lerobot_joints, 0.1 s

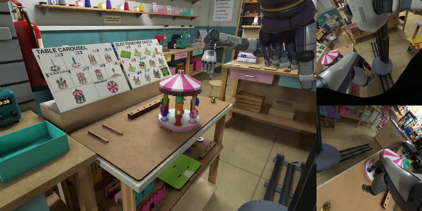R joints -27 60 31 114 100 -85 -67, 343 -400 212, 2 1 -100, 26 97 2, 29, tips 15 17 125, 16 78 125, 6 43 74, -10 40 66, -21 39 59. L joints 97 63 -89 94 134 -110 -72, 401 318 385, -29 17 -94, 50 87 0, 6, tips 15 -32 124, 15 -62 125, 7 -43 74, -10 -40 66, -21 -39 59. Torso joints 806. Base. Camera 658 624 471, -2 -92 -39, -100 2 0
{"right_j1.pos": -27.0, "right_j2.pos": 59.6, "right_j3.pos": 31.2, "right_j4.pos": 113.9, "right_j5.pos": 100.1, "right_j6.pos": -85.5, "right_j7.pos": -66.9, "right_grip.pos": 30, "right_thumb_x.pos": 15.0, "right_thumb_y.pos": 16.6, "right_thumb_z.pos": 124.7, "right_index_x.pos": 15.6, "right_index_y.pos": 77.5, "right_index_z.pos": 125.0, "right_middle_x.pos": 6.4, "right_middle_y.pos": 43.5, "right_middle_z.pos": 74.0, "right_ring_x.pos": -9.9, "right_ring_y.pos": 40.4, "right_ring_z.pos": 65.7, "right_little_x.pos": -21.4, "right_little_y.pos": 38.5, "right_little_z.pos": 59.1, "left_j1.pos": 96.8, "left_j2.pos": 62.9, "left_j3.pos": -89.3, "left_j4.pos": 94.2, "left_j5.pos": 133.9, "left_j6.pos": -109.6, "left_j7.pos": -72.3, "left_grip.pos": 6, "left_thumb_x.pos": 15.3, "left_thumb_y.pos": -31.7, "left_thumb_z.pos": 124.3, "left_index_x.pos": 15.3, "left_index_y.pos": -61.8, "left_index_z.pos": 125.3, "left_middle_x.pos": 6.5, "left_middle_y.pos": -43.5, "left_middle_z.pos": 73.8, "left_ring_x.pos": -9.8, "left_ring_y.pos": -40.3, "left_ring_z.pos": 65.8, "left_little_x.pos": -21.0, "left_little_y.pos": -38.6, "left_little_z.pos": 59.3, "t1.pos": 805.6, "forward.pos": 0.0, "left.pos": 0.0, "turn_left.pos": 0.0}

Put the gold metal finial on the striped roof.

{"right_j1.pos": -29.9, "right_j2.pos": 59.2, "right_j3.pos": 30.5, "right_j4.pos": 104.0, "right_j5.pos": 100.9, "right_j6.pos": -93.2, "right_j7.pos": -89.3, "right_grip.pos": 30, "right_thumb_x.pos": 15.1, "right_thumb_y.pos": 16.7, "right_thumb_z.pos": 124.8, "right_index_x.pos": 15.8, "right_index_y.pos": 77.7, "right_index_z.pos": 125.1, "right_middle_x.pos": 6.4, "right_middle_y.pos": 43.5, "right_middle_z.pos": 74.1, "right_ring_x.pos": -9.9, "right_ring_y.pos": 40.4, "right_ring_z.pos": 65.2, "right_little_x.pos": -21.1, "right_little_y.pos": 38.6, "right_little_z.pos": 59.2, "left_j1.pos": 96.8, "left_j2.pos": 62.8, "left_j3.pos": -89.4, "left_j4.pos": 94.1, "left_j5.pos": 133.9, "left_j6.pos": -109.6, "left_j7.pos": -72.3, "left_grip.pos": 6, "left_thumb_x.pos": 15.2, "left_thumb_y.pos": -31.1, "left_thumb_z.pos": 124.0, "left_index_x.pos": 15.1, "left_index_y.pos": -61.7, "left_index_z.pos": 125.3, "left_middle_x.pos": 6.5, "left_middle_y.pos": -43.7, "left_middle_z.pos": 73.7, "left_ring_x.pos": -9.8, "left_ring_y.pos": -40.2, "left_ring_z.pos": 65.9, "left_little_x.pos": -21.5, "left_little_y.pos": -38.8, "left_little_z.pos": 59.2, "t1.pos": 805.6, "forward.pos": 0.0, "left.pos": 0.0, "turn_left.pos": 0.0}
